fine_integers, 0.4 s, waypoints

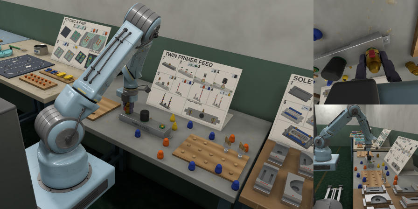R 502 78 58, 0 -1 -100, 15 99 -1, 30. Base. Camera -341 -562 662, 76 45 -47, 54 -84 7
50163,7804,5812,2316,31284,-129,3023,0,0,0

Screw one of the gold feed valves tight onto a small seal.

49754,8071,5705,7313,30502,-130,1844,-1,-5,-2
